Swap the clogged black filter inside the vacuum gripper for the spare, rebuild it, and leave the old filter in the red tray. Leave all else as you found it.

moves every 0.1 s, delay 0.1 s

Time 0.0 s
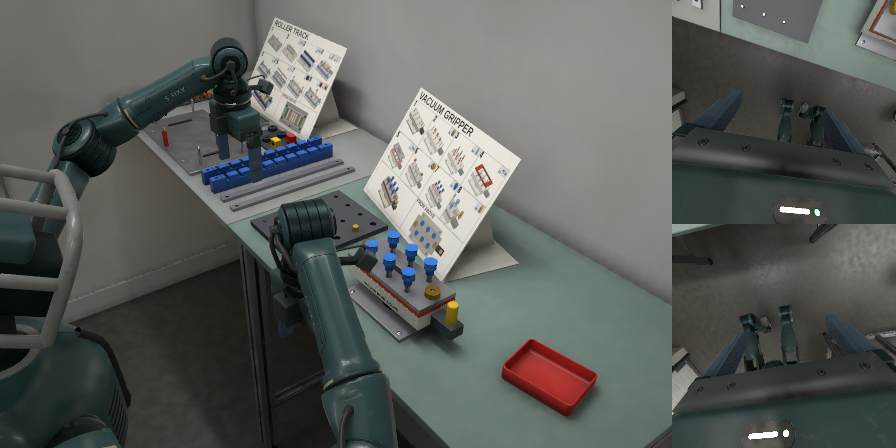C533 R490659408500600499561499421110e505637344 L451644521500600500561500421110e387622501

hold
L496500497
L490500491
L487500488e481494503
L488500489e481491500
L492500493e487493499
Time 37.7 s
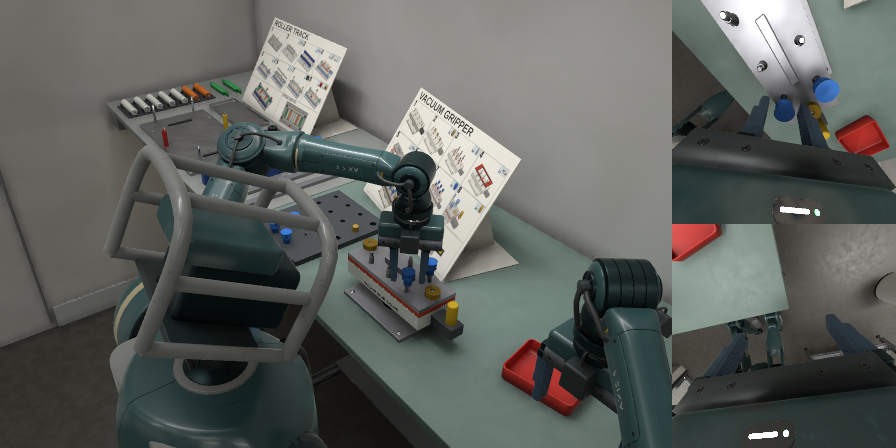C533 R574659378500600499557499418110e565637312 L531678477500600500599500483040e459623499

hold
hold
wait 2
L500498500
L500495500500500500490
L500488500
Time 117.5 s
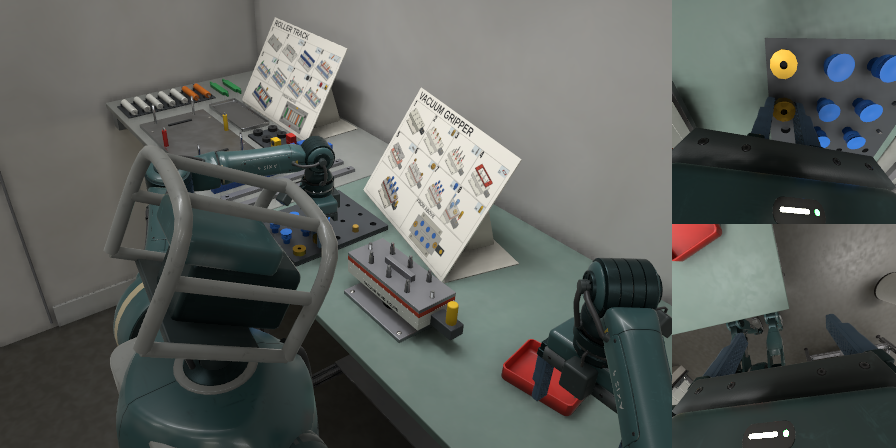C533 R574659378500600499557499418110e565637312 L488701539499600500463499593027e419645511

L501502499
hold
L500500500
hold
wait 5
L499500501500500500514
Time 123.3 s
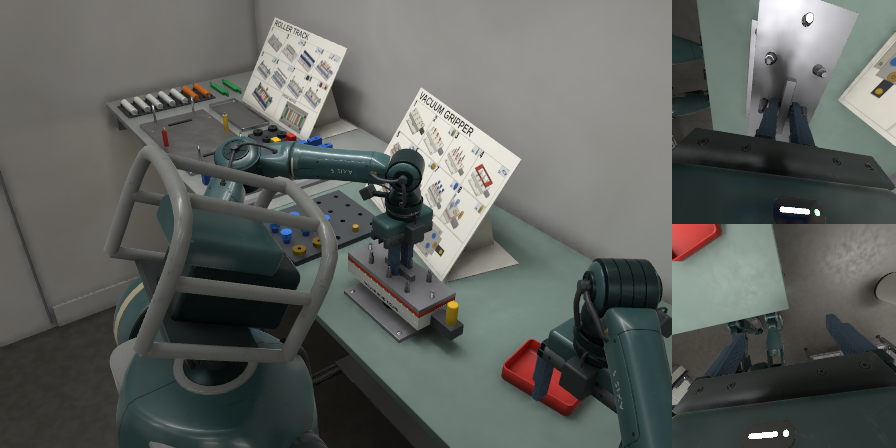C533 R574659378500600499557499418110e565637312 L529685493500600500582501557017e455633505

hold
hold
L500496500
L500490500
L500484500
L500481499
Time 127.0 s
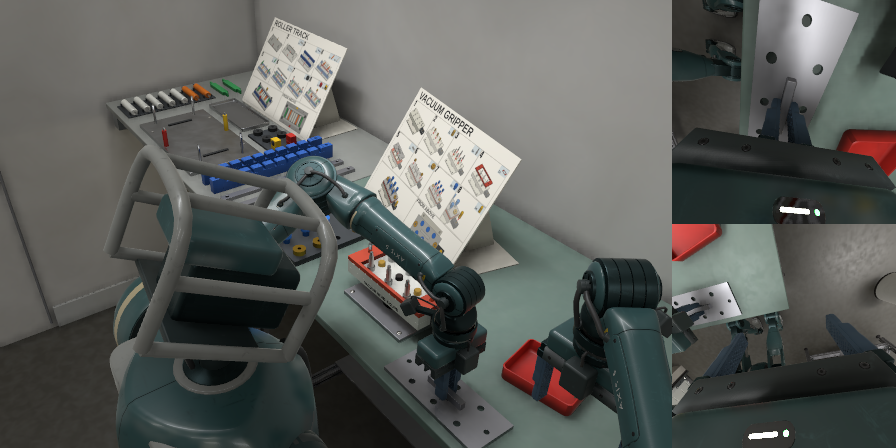C533 R574659378500600499557499418110e565637312 L544703432500600500582500557012e489630480

hold
L499504500500500500514
L499504500500500500510
hold
L500502500
L500497500
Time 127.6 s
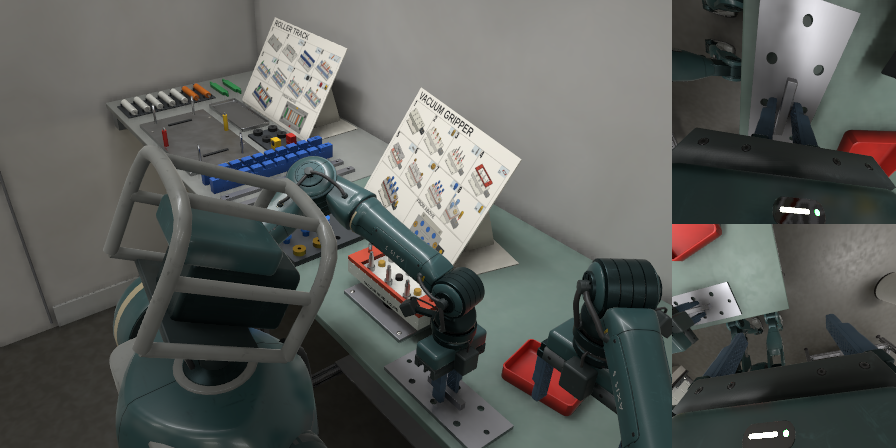C533 R574659378500600499557499418110e565637312 L544704432500600500582500557021e489631480

L500487500
L500473503500506500500
L498461507501514500500
L496455513500522500500
L495456521500528500500e482489511
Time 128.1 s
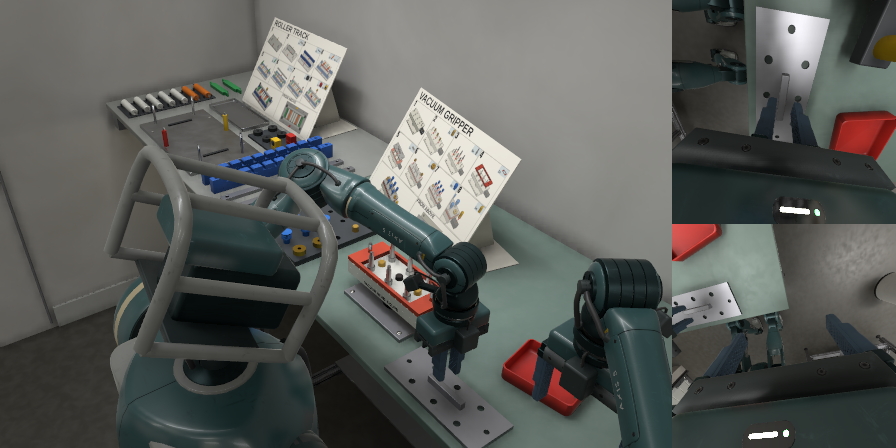C533 R574659378500600499557500418110e565637312 L543690434500600500590500544022e486627481

L493463531500531500500e480493515
L490472539500532500500
L489482545500532500500
L488490548501533501500
L488495549501532501500
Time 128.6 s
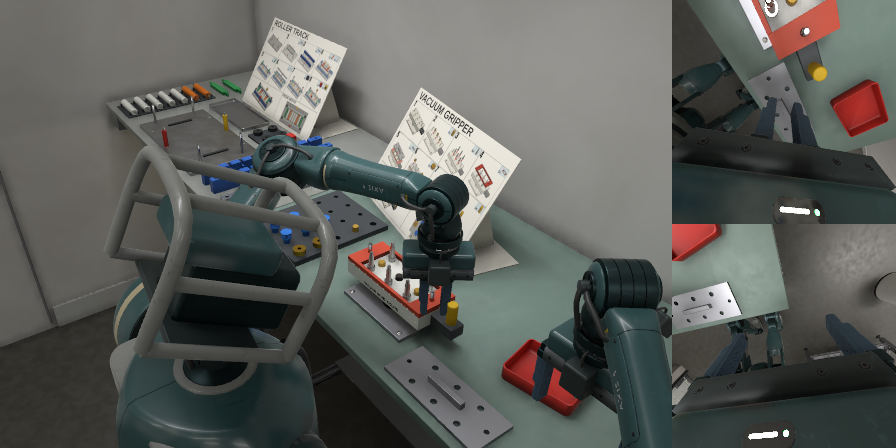C533 R574659378500600499557500418110e565637312 L538674454500600499599500487022e475626491

L488496550500532500500
L488496550500532500500e477510518
L488496549501532500500e478508515
L489498547501531500500e481509513
L490501544501527500500
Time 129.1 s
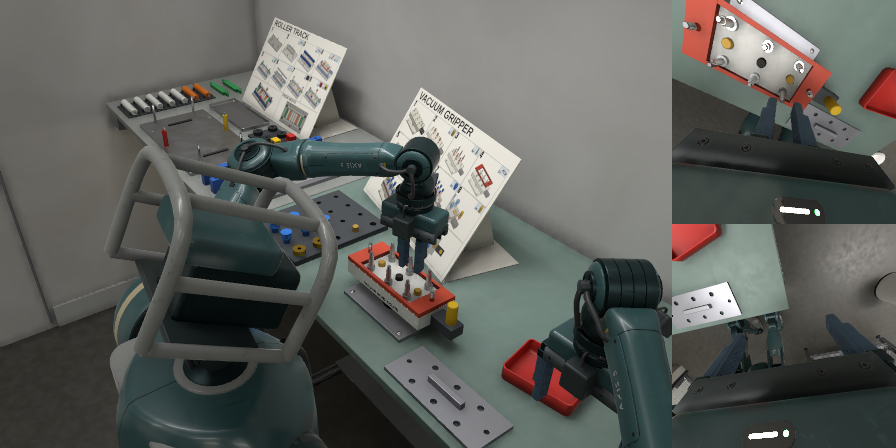C533 R574659378500600499557500418110e565637312 L532672481500600500574500433022e462632502

L492509533501519500500
L496521516500509500500
L499526505
L500524501
L500517500
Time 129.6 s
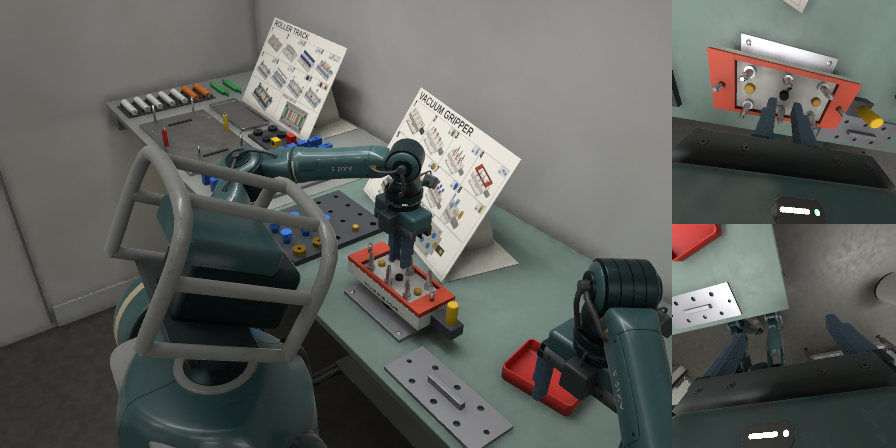C533 R574659378500600499557500418110e565637312 L529681493500600500556500417022e456639507

L500511500
L501506500
hold
hold
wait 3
L499500499
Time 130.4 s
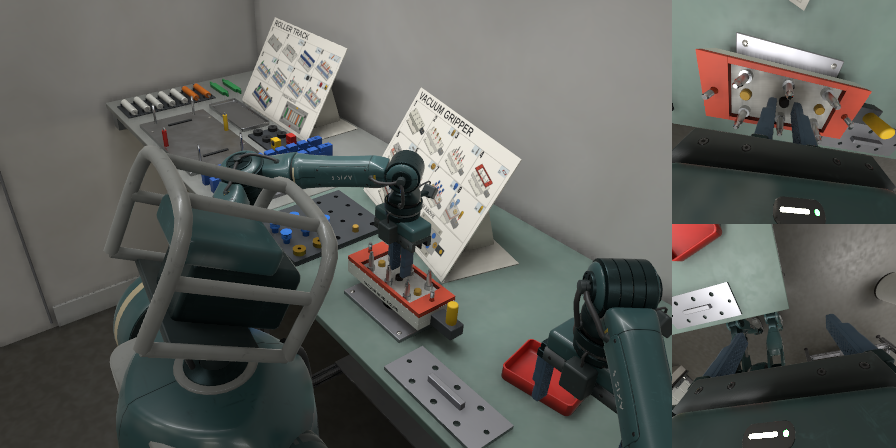C533 R574659378500600499557499418110e565637312 L529685493500600500556500417022e456641508

L499501499
L500503499
L500505499
L500507500
L500507500
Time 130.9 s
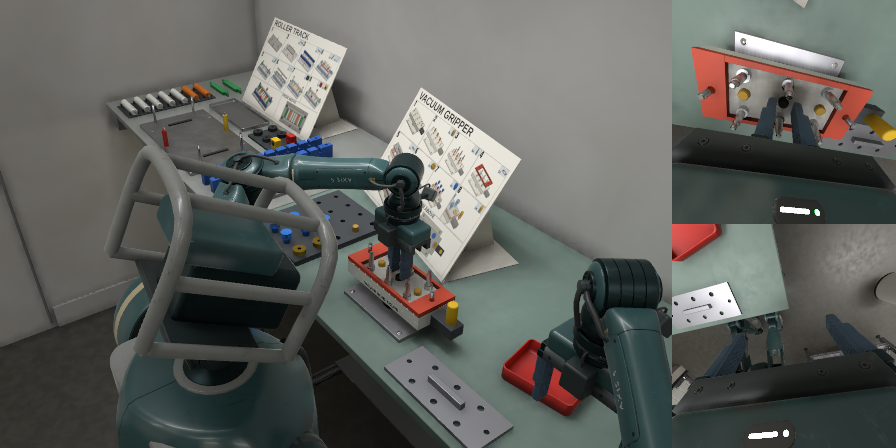C533 R574659378500600499557499418110e565637312 L529687492500600500556500417022e456642508

L500506500
L500504500
hold
L500501500
hold
hold
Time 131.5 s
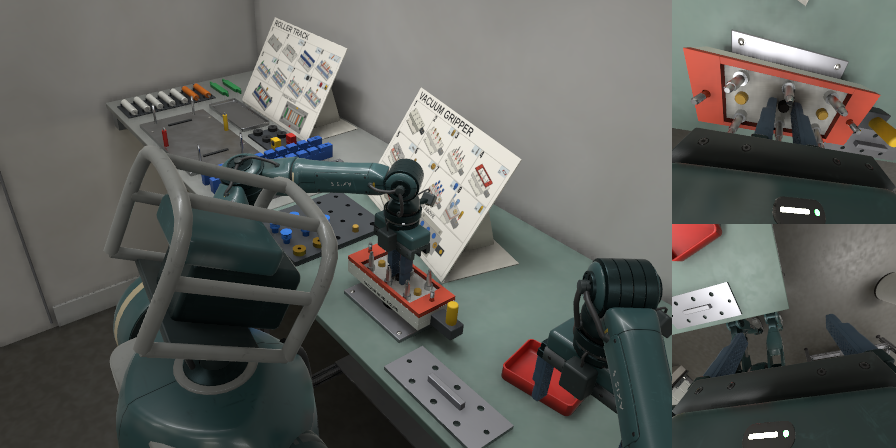C533 R574659378500600499557499418110e565637312 L529689492500600500556500417022e456643509

L500500500500500500487
hold
hold
hold
L500499500
L500494500500500500494
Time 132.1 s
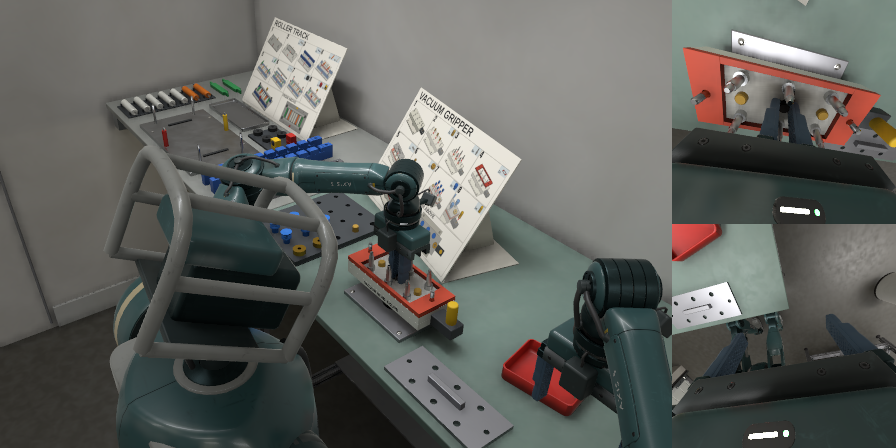C533 R574659378500600499557499418110e565637312 L529689492500600500556500417014e456643509

L500486500
L500475500
L501466498e504482493
L509463492501501500500
L519465484501502500500
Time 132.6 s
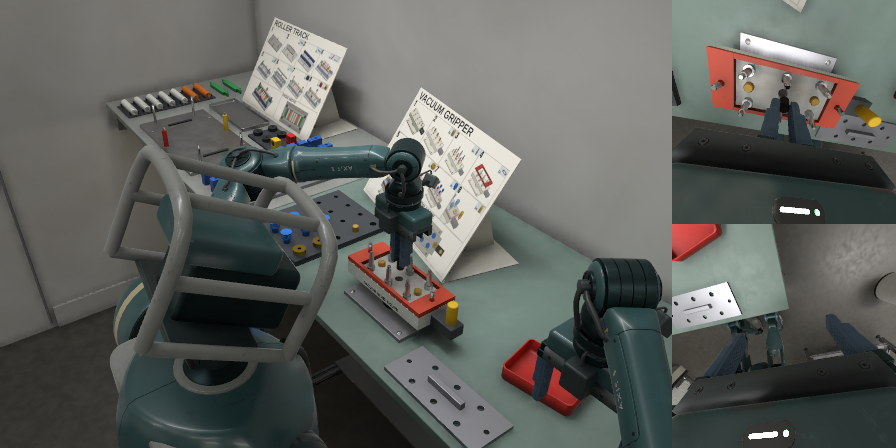C533 R574659378500600499557499418110e565637312 L529677492500600500556500417013e456638507

L529476475501504499500
L536487469501505497500
L539498467501506496500
L540503466501507496500
L541505466501507495500
